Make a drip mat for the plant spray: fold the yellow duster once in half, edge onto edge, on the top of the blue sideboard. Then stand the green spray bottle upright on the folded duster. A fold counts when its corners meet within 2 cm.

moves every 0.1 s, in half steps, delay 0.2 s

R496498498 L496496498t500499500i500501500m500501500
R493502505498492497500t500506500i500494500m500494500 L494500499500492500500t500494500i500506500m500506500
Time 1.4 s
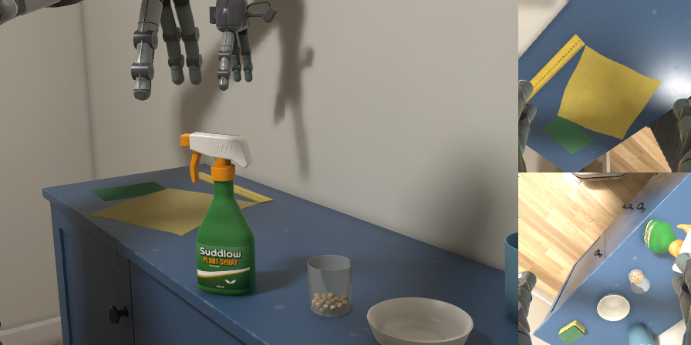C514 R472524449500600500520500598126t500425646i512574647m488574647e424480366 L485538583500600500480500402126t500575645i512426647m488426647e397489614

R489508512494482492500t500512500i500489500m500489500 L490506500500478500500t500488500i500512500m500512500
R486514519492476488500i500489500m500489500 L487510502500468500500t500488500i500512500m500512500
R483518521494472487500t500510499i500490499m500490499 L487512502500464500500t500490500i500511500m500511500
R481520525494472487500t500507500i500489500m500489500 L486512500500464500500t500493500i500511500m500511500
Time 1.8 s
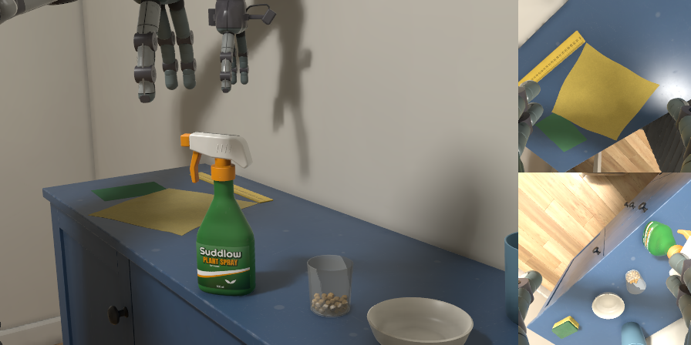C514 R471526451504600497512502599115t500433646i512566647m488566647e425480367 L484539583499600500491500400115t500567646i512435647m488435647e396488614

R481522525492472488500t500506500i500489500m500489500 L487512499502466499500t500495500i500511500m500511500
R479524529492472488500t500505500i500488500m500488500 L486514500502466499500t500495500i500511500m500511500
R477526530492472488500t500506500i500489500m500489500 L484516501500466500500t500494500i500511500m500511500
R478524532494472487500t500507500i500489500m500489500 L483516500500466500500t500493500i500511500m500511500
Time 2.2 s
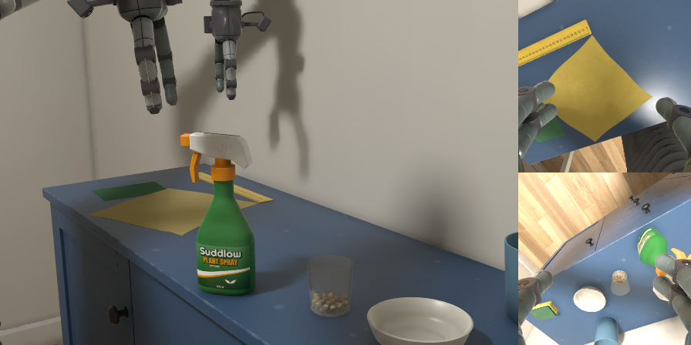C514 R468531457514599493491508599094t500442646i512553647m488553647e426481370 L482543584500600500517500402093t500558646i512448647m488448647e393484614

R478526532494472487500t500508500i500488500m500488500e509496523 L483518500500464500500t500492500i500511500m500511500
R478528532491472487500t500509500i500488500m500488500e509494523 L483520500500464500500t500491500i500512500m500512500
R477526530491472487500t500509500i500489500m500489500e510500525 L484520501499466498500t500491500i500512500m500512500
R477526533494470487500t500509500i500495500m500495500e511510524 L484520501499464498500t500491500i500512500m500512500
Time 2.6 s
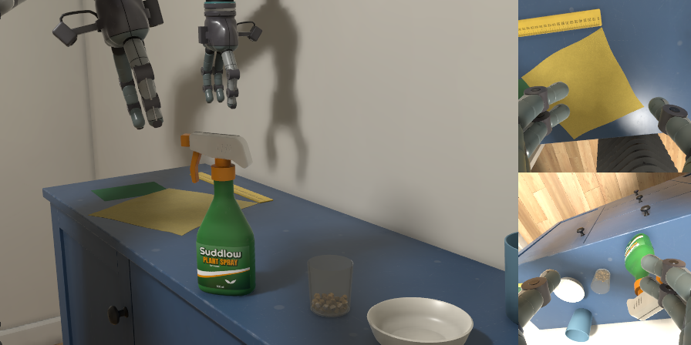C514 R464537464524597492472515595072t500450646i512540647m488540647e428481374 L479547584499600500543500410072t500550646i512460647m488460647e390481613

R477526530494470487500t500508500i500496500m500496500e511508526 L483520500500462500500t500491500i500512500m500512500
R477530530491470487500t500511500e511506526 L482522498500462500500t500489500i500506500m500506500
R480528531491470487500t500503499i500495499m500495499e510504529 L484520501500464500500t500488500i500505500m500505500
R478528532493470486500t500513497i500488497m500488497e509504528 L484520501500464500500t500487500
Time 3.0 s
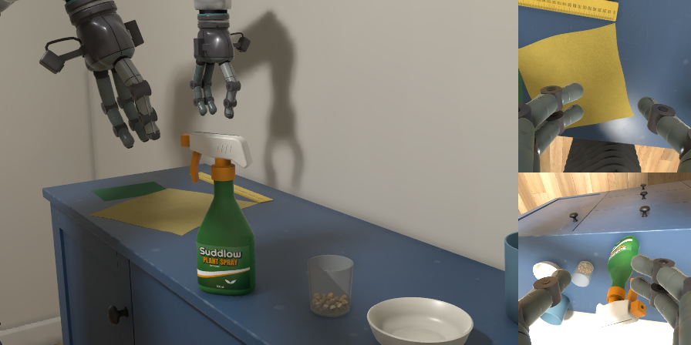C514 R460544471535593492453525585055t500460646i512532647m488532647e430482379 L476553585500600500566500425048t500539646i512474647m488474647e388478613

R477530530494470487500t500503500i500500499m500500499e508504526 L483524500500462500500t500496499i500505499m500505499
R479528526494472487500t500510498i500496499m500496499 L484520501502462499500t500487496i500512497m500512497
R479530526491472487500t500498501i500506501m500506501 L484522501500464500500t500497499i500502499m500502499
R479532529491470487500i500504501m500504501 L486524500500462500500i500497500m500497500
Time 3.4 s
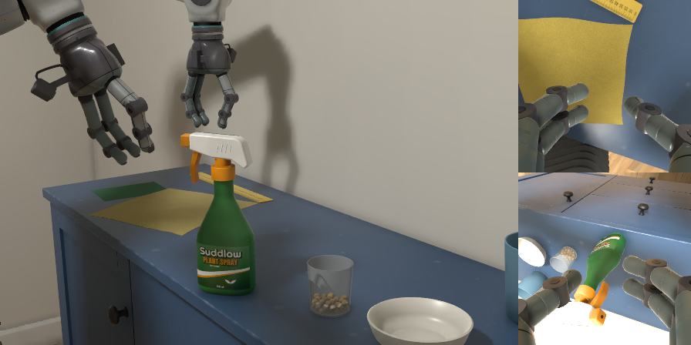C514 R456549478544589495440533573038t500470644i512525645m488525645e432482385 L473557585500600500582500443033t500527646i512477647m488477647e386475612

R480532528493470486500 L487524502500462500500
R479534526493468486500 L486524500500462500500t500501501i500496501m500496501
R481532525491470487500 L486522500500464500500
R481532525492470488500 L487522499500464500500
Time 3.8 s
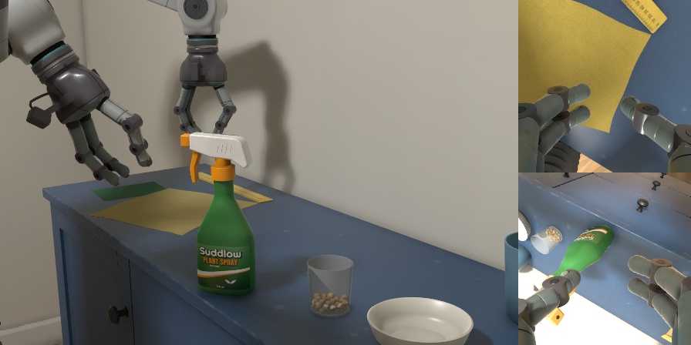C514 R452558485555584501429546554045t500468645i512530646m488530646e434483391 L470564586500600500596500472029t500524645i512478646m488478646e385474611

R483534524492470488500 L487524499500462500500
R483536524493470486500 L488524501500462500500
R483534524493470486500 L488520501502464499500
R483536524492470488500 L488520501502464499500
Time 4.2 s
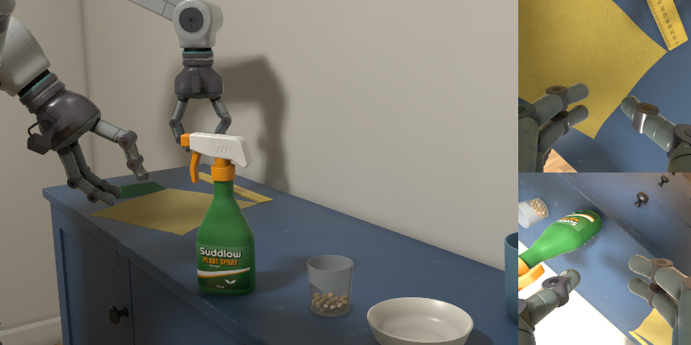C514 R449565491561579509424555533045t500468645i512530646m488530646e435484397 L468570586500600499600500499030t500524645i512477646m488477646e386473611

R483536521492472488500 L490520500500464500500
R483538521492470488500 L490520500500464500500
R483536521494470487500 L490518500500464500500
R483538521494470487500 L490516500500464500500
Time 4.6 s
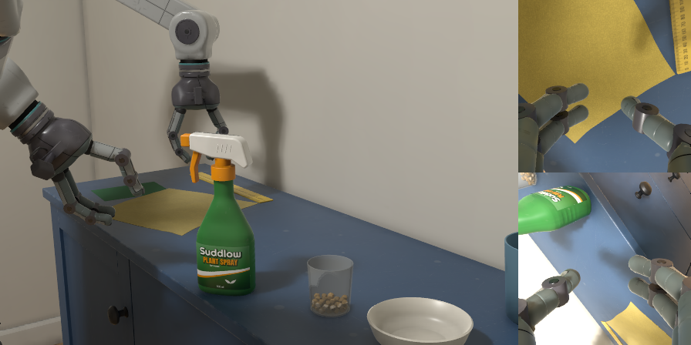C514 R446574496565574518424564513045t500468645i512530646m488530646e436486404 L466575586500600500596500526030t500524645i512477646m488477646e387472611

R485536520492472488500 L492514498500466500500
R485534520492472488500e504534517 L492514498500466500500
R488532518494472487500e507550503 L492514498500464500500e505512504
R489530515494474487500e507548495 L492512498500466500500
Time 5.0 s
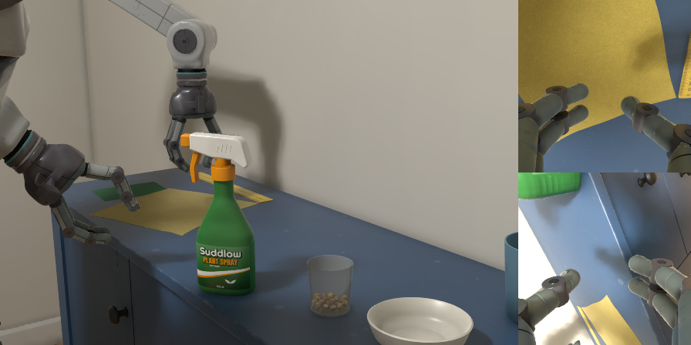C514 R443582502567569529430571492045t500468645i512530646m488530646e436489411 L465579586500600500586500551030t500524645i512477646m488477646e388472611

R489526515492474488500e504546495 L493510500500466500500
R487522513492472488500e502544492 L493510500500466500500
R491522511492472488500e501542487 L493510500502466499500
R492518510495478489500e501534487 L494508499502472499500
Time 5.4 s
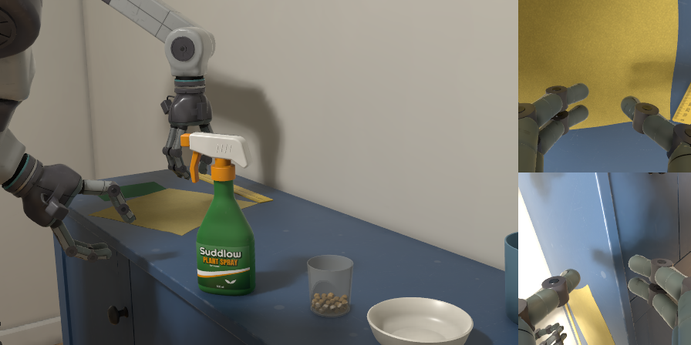C514 R441589506566565538440576475045t500468645i512530646m488530646e437499411 L464582587499600500570501572030t500524645i512477646m488477646e388473611

R491514508498486494500e500530493 L496504498500484500500
R493512507498494497500e499530496 L494504499500492500500
R495510506e499530496 L494506499
R495504503500500500500e498520497
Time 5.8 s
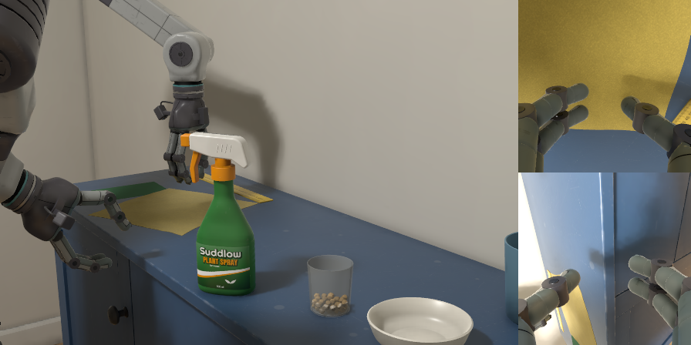C514 R439593508564562545449578464045t500468645i512530646m488530646e437506408 L463585587500600500556500583030t500524645i512477646m488477646e389473611

hold
L497496499
hold
hold
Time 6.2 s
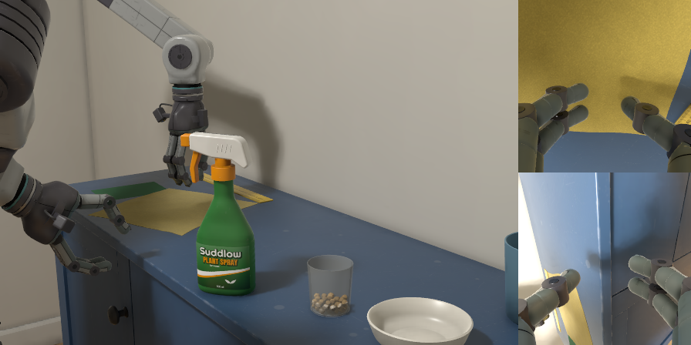C514 R439594509564562545449578464045t500468645i512530646m488530646e437511408 L462586587500600500556500583030t500524645i512477646m488477646e389473611

hold
hold
R496496498 L496492498
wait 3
L498520497
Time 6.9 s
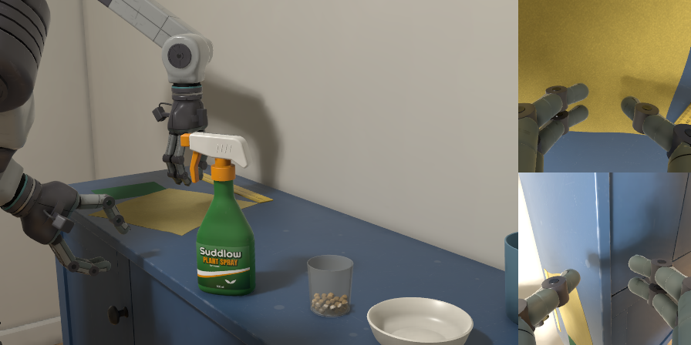C514 R438594509564562545449578464045t500468645i512530646m488530646e437511408 L462585587500600500556500583030t500524645i512477646m488477646e389472611

L499542498
L499550498
L499544498
L499534498
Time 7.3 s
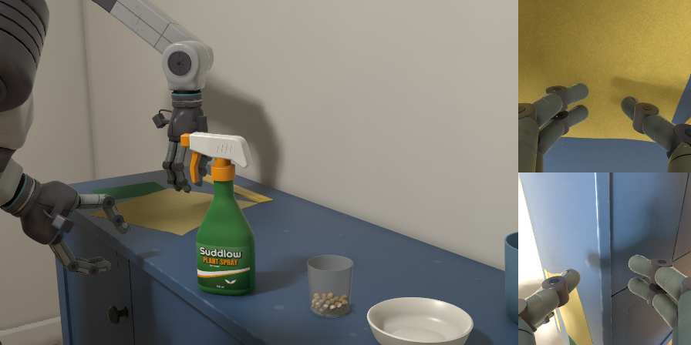C514 R438594509564562545449578464045t500468645i512530646m488530646e437511408 L462590587500600500556500583030t500524645i512477646m488477646e391475611

L499522498
L498510497
R499496498
hold
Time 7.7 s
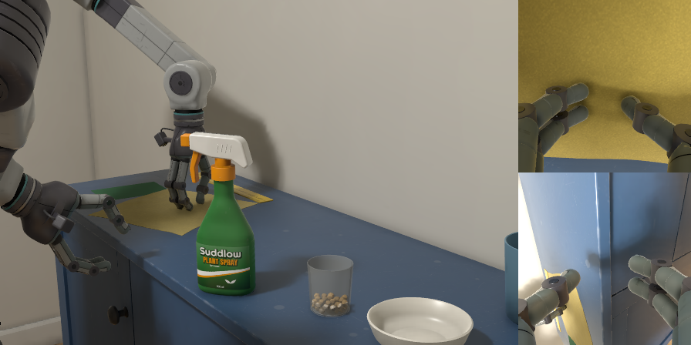C514 R439594509564562545449578464045t500468645i512530646m488530646e437511408 L463598587500600500556500583030t500524645i512477646m488477646e394481613

hold
L498502501
L498504501i500499501m500499501
L497504499
Lm500499501
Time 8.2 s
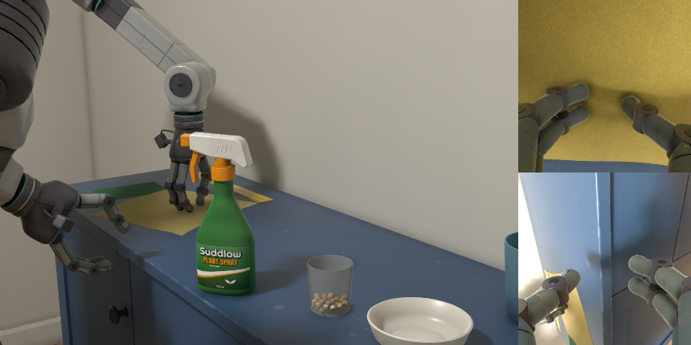C514 R439594509564562545449578464045t500468645i512530646m488530646e437511408 L463599586500600500556500583029t500524645i512477646m488477646e394481613

hold
Lm500498501
L499504498i500498501
L499504488500506500500
L501504473499514498500
L501504458499520498500
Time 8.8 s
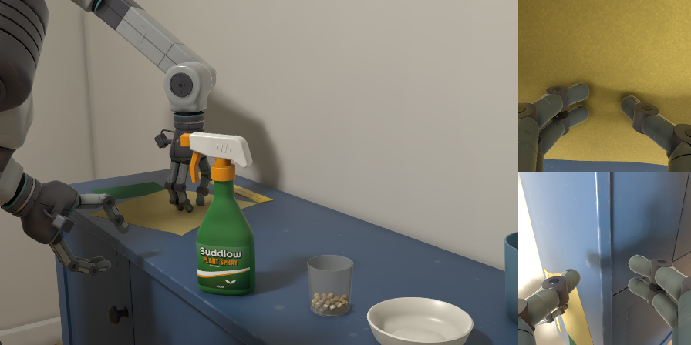C514 R439594509564562545449578464045t500468645i512530646m488530646e437511408 L463599586499600500556500583029t500524645i512478646m488478646e394481613

L502504450502524499500i500497501m500497501
L504504442502528499500
L504504439500530500500
L503504437500530500500m500496502
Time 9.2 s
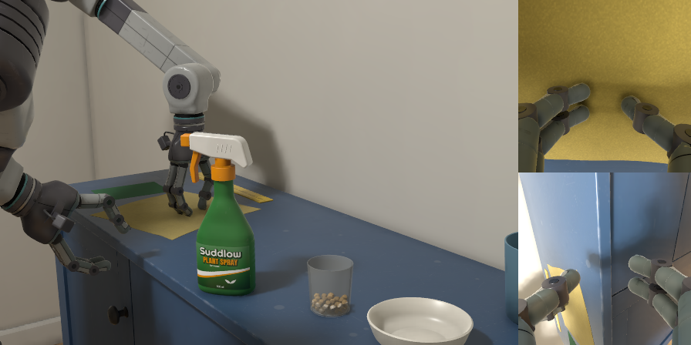C514 R439594509564562545449578464045t500468645i512530646m488530646e437511408 L464599578500600500568500573029t500524645i512478646m488478646e396484613

L503504437500532500500i500496502
L503504437500532500500i500496502
L503504437500530500500i500496502
L502504436502530499500i500496501
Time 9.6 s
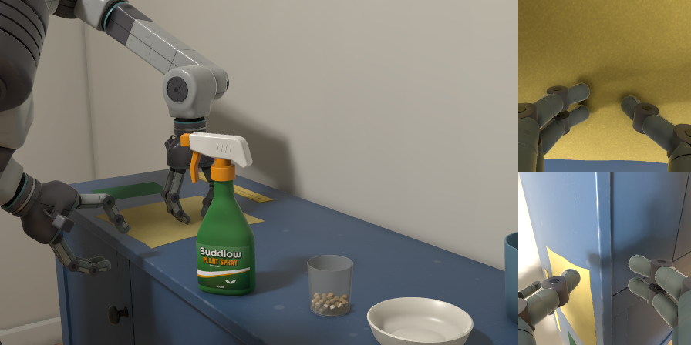C514 R439594509564562545449578464045t500468645i512530646m488530646e437511408 L465599565500600500583500556029t500524645i512478646m488478646e399493614

L504504439502530499500m500496501
L503504447500528500500i500496501
L502504453499524498500m500496501
L500504461501518497500
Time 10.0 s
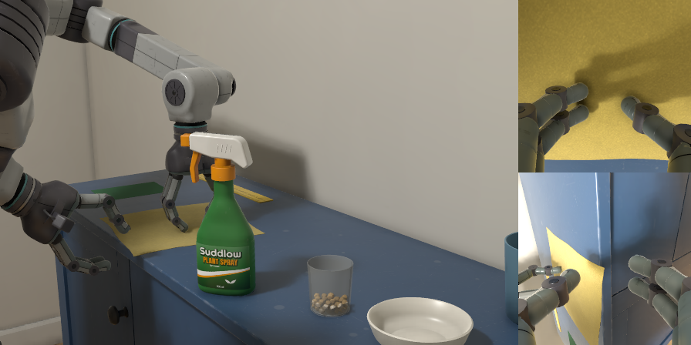C514 R439594509564562545449578464045t500468645i512530646m488530646e437511408 L467599553499600500593501536030t500524645i512476647m488477647e403506613

L500504471502512499500
L499504484
L498504494499502498500
Li500498501
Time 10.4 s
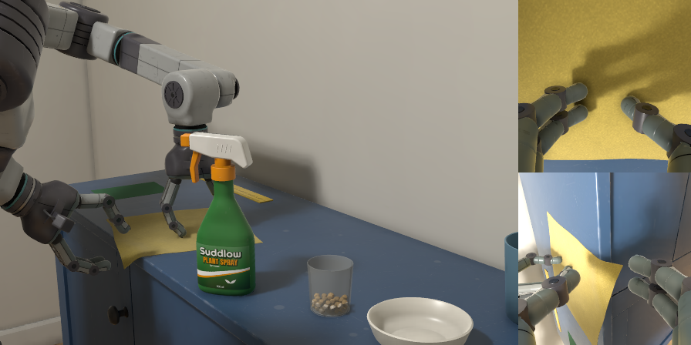C514 R439594509564562545449578464045t500468645i512530646m488530646e437511408 L468599546499600500597501525030t500524645i512476647m488477647e406515612

hold
R497498499 Lt500501500m500496501
R497500502e500510500 L496492498
R496502505e499522496 L496472498
R495504506e497528495 L492452503i500500499m500500499
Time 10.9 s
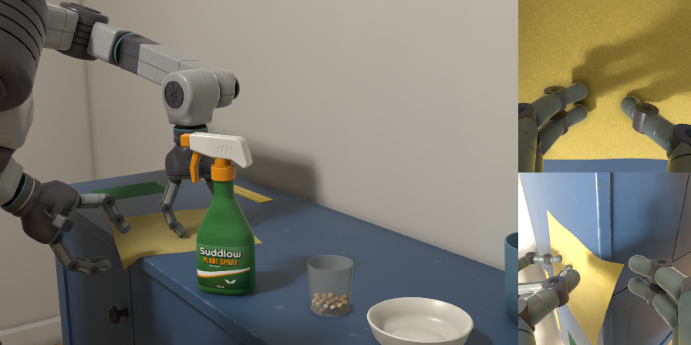C514 R438594509564562545449578464045t500468645i512530646m488530646e437511408 L468599546500600500597500524031t500524645i512475647m488476647e406515612

R491506508e496528498 L484444509502498499500i500502499m500503499
R491506511e496530501 L461454522502496499500
R492508513e496532501 L437474536500496500500
R493508512e494530502 L422484546500496500500
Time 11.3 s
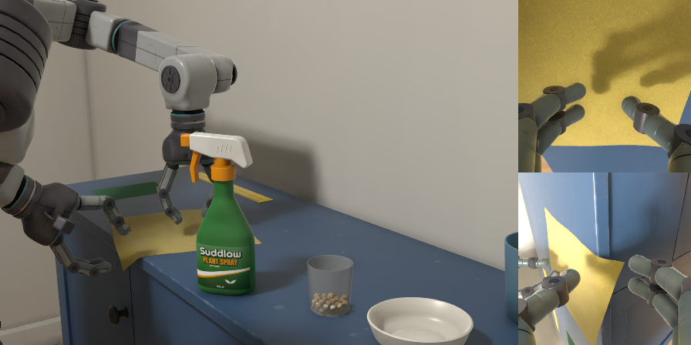C514 R438595511564562545449578464045t500468645i512530646m488530646e437516407 L466591547500600500597500525033t500525645i512475647m488474647e404508613

R491508511e493530500 L416488550500496500500e442368486
R492506510e493530500 L417490549498496501500
R494508509500498500500e493530500 L422492549498496501500
R494506509e492528498 L428494544501496502500
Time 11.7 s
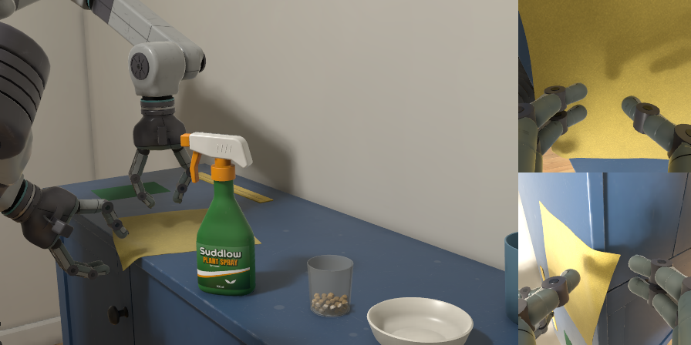C514 R436597514564562545449578464045t500468645i512530646m488530646e435523408 L451587556501600500596499528032t500525645i512476647m488476647e394480612

R495504506e492526498 L440494533500496500500
R496504505e492526498 L453494527
R496504505e492526498 L463494520501498502500
Re494518499 L479496512501498502500
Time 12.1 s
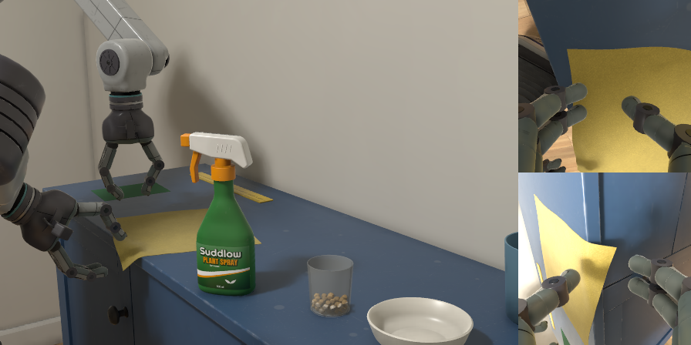C514 R436599516563563546449578463045t500468645i512530646m488530646e434529407 L436586565500600500595500531032t500525645i512476647m488476647e382462607

R497498499 L491496504
L497498499
hold
hold
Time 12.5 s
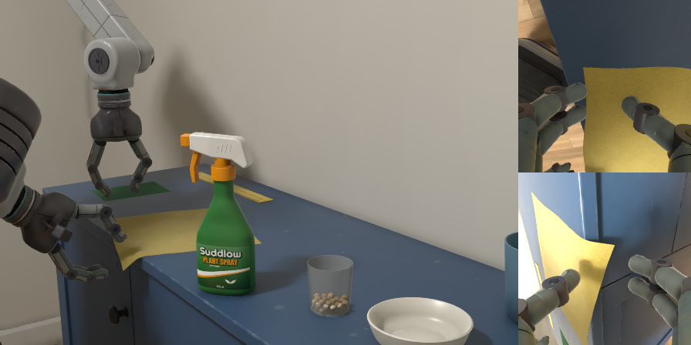C514 R435600517563563546449578463045t500468645i512530646m488530646e432533407 L431586569500600500595500532032t500525645i512476647m488476647e378458604

hold
R513502508 L495520496
R527508518e492520506 L494542492
R532510522500502500500e486534500 L494550492
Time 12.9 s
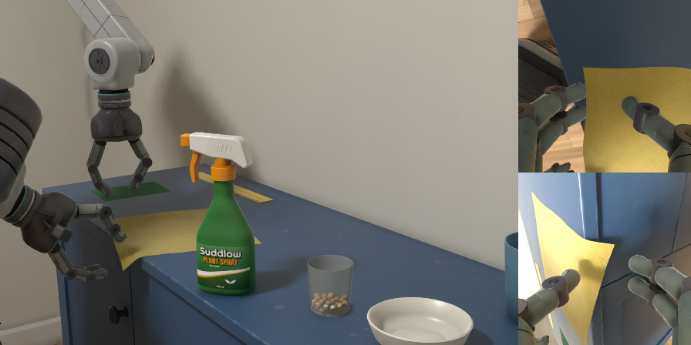C514 R435600517563563546449578463045t500468645i512530646m488530646e432532407 L431586569500600500595500532032t500525645i512476647m488476647e378459604

R530508519e489526505 L495546493500502500500
R522504514 L495536493
R514502510502500499500 L495522493
L498508497
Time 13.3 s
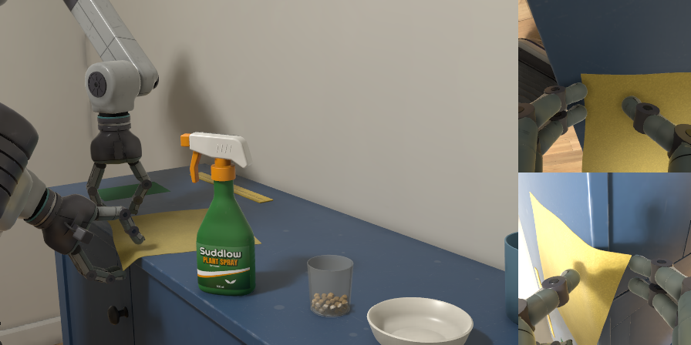C514 R442603521564563545449578464045t500468645i512530646m488530646e431537408 L430597567499600500595501531032t500525645i512476647m488476647e385466608

R500498500
hold
hold
hold
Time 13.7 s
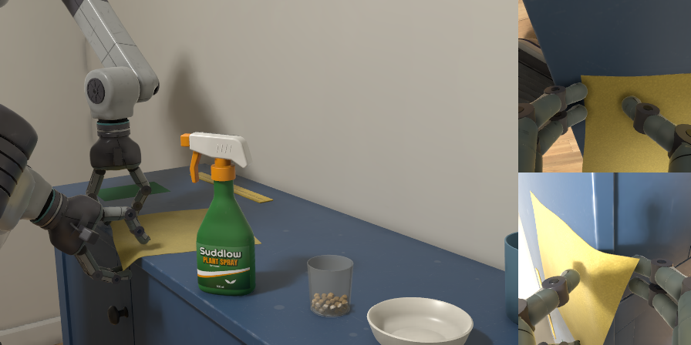C514 R444603522564562545449578464045t500468645i512530646m488530646e430537408 L430599567500600500595500531032t500525645i512476647m488476646e387469609

R497496499t500502500i500498500m500498500 Lt500498500i500503500m500503500
R496496498t500504500i500496500m500496500 L500502500t500496500i500505500m500505500
R496496498t500504500 L503502501
R496496498t500504500i500496500m500496500 L504502502t500496500i500505500m500505500
R496494498t500504500i500496500m500496500 L504502502t500496500i500505500m500505500
Rt500504500i500496500m500496500 L504502502i500505500
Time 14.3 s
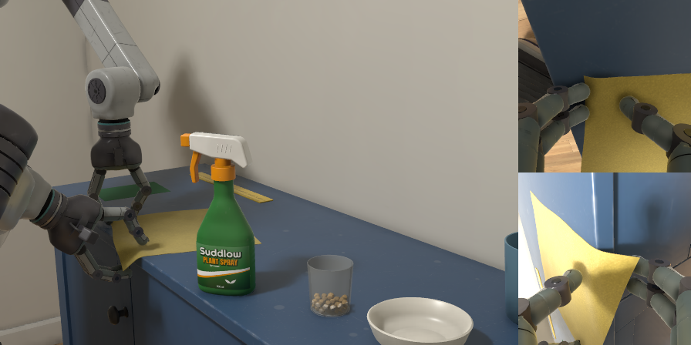C514 R443603522564562545449578464039t500471645i512528646m488528646e430537408 L431599567500600500595500531026t500522645i512479646m488479646e387469609

R498496497t500504500i500496500m500496500 L503502501t500497501i500505500m500505500
R495496496t500504500i500496500m500496500 L503502501t500497501i500505500m500505500
Rt500504500i500496500m500496500 L506502501t500497501i500505500
R496496498t500504500i500496500m500496500 Lt500496500i500505500m500505500
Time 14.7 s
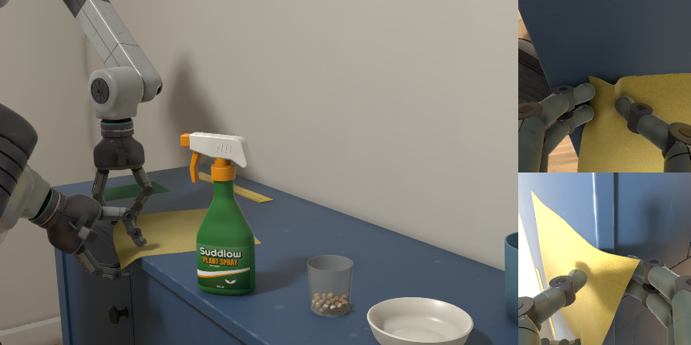C514 R443602522564562545449578464031t500476645i512523646m488523646e430537408 L432599567500600500595500531017t500518645i512484646m488483646e387469609

R496496498t500504500i500496500m500496500 L503502501t500497500i500505500m500505500
R496494498t500504500i500496500m500496500 L503502501t500497501i500505500
R496494498t500504500i500496500m500496500 L504502502t500497501i500505500m500505500
R496496498t500504500i500496500m500496500 L504502502t500497501i500505500m500505500
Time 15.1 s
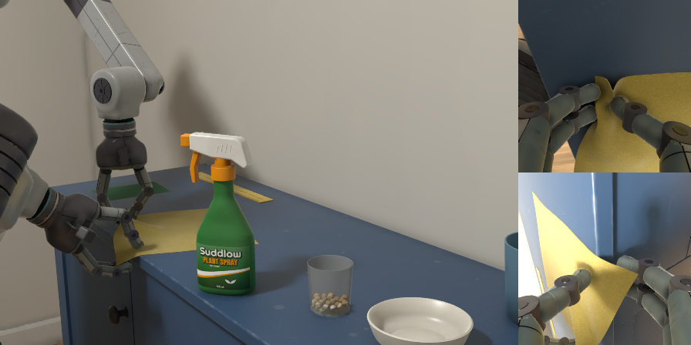C514 R442602522564562545449578464022t500480645i512519646m488519646e431537408 L433599568500600500595500531008t500513645i512488646m488488646e387470610

R496496498t500504500i500496500m500496500 Lt500496501i500505500m500505500
R495496496t500504500i500496500m500496500 Lt500496501i500505500m500505500
Rt500504500i500496500m500496500 Lt500496500i500505500m500505500
R498496497t500504500i500496500m500496500 Lt500501500i500506500m500506500
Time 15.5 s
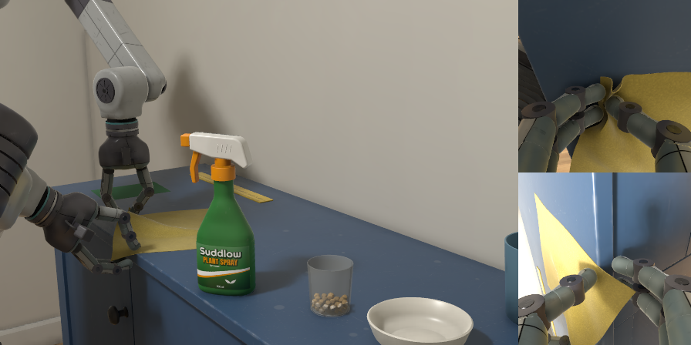C514 R442602522564562545449578464013t500485645i512514646m488514646e431537408 L434599568500600500595500531000t500508645i512493647m488492647e387470610

Rt500504500i500496500m500496500 Li500506499m500507499
R496494498t500504500i500496500m500496500 Lt500492497i500507497m500507497
Rt500504500i500496500m500496500 Lt500480490i500514492m500514492
R497494499t500504500i500496500m500496500 L503502501t500470482i500521487m500521487
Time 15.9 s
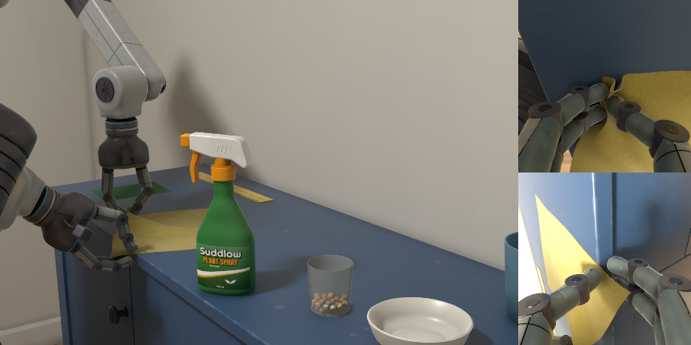C514 R442601521564562545449578464004t500489645i512510646m488510646e431537407 L434598568500600500595500531000t500510646i512496648m488494648e387470610

R499492498t500504500i500496500m500496500 L499498498t500470480i500524485m500523486
R497492499t500504500i500496500m500495500 L497496499t500471481i500523486
R497492499t500505500i500495500m500495500 L497494499
R497490499i500495500m500494500 L497492499
